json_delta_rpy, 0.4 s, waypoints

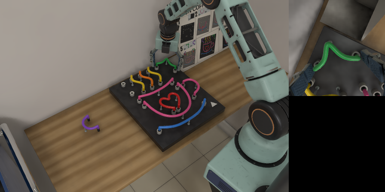R 582 -193 822, 5 -8 -100, -84 -55 0, 108. Base. Camera -51 547 1695, 48 -46 -75, -69 -72 0

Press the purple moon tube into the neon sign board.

{"arm": {"position": {"x": -3.0, "y": 4.4, "z": 45.2}, "rotation": {"roll": -0.1, "pitch": -0.2, "yaw": 0.0}}, "base": {"forward": 0.1, "left": 0.0, "turn_left": 0.0}}
